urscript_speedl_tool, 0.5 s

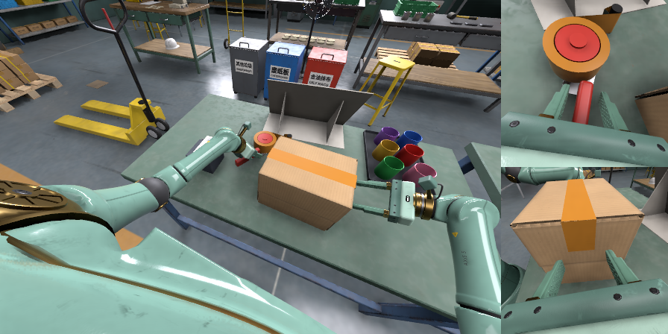R 335 458 250, -79 41 45, 42 -17 89, 70. L 21 563 528, 53 74 41, 61 0 -79, 50. Base. Head 26 52. Camera 1358, 0 79 62, 100 0 0

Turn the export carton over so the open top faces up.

speedl(in_tool([0.000, 0.000, 0.000, 0.00, 0.00, 0.00]), a=5) # right
rq_move(93) # right
speedl(in_tool([0.022, 0.060, -0.107, -0.40, -0.08, 0.30]), a=5) # left
rq_move(93) # left
set_base([0.000, 0.000, 0.000])
set_head([0.00, 0.00])
